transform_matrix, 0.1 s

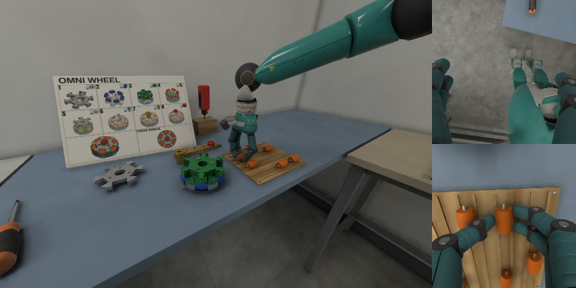R 443 -394 26, 0 0 -100, 99 -16 0, 20, tips 0 -19 146, 12 18 147, -12 18 147. L 361 239 453, 0 0 -100, 0 -100 0, 126, tips 0 75 145, 12 -74 147, -12 -74 147. Base. Head -40 26. Camera 179 -59 269, 69 -58 -43, -64 -77 0
right matrix: 0.160 0.987 -0.002 0.443 0.987 -0.160 0.003 -0.394 0.003 -0.002 -1.000 0.026; gripper: 0.020; thumb: 0.000 -0.019 0.146; index: 0.012 0.018 0.147; middle: -0.012 0.018 0.147
left matrix: 1.000 0.001 0.000 0.361 0.001 -1.000 0.000 0.239 0.000 0.000 -1.000 0.453; gripper: 0.126; thumb: 0.000 0.075 0.145; index: 0.012 -0.074 0.147; middle: -0.012 -0.074 0.147
base: 0.000 0.000 0.000
head: -0.699 0.448

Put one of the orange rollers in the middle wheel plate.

right matrix: 0.160 0.987 -0.001 0.443 0.987 -0.160 0.003 -0.394 0.003 -0.002 -1.000 0.027; gripper: 0.005; thumb: 0.000 -0.018 0.146; index: 0.012 0.016 0.146; middle: -0.012 0.016 0.146
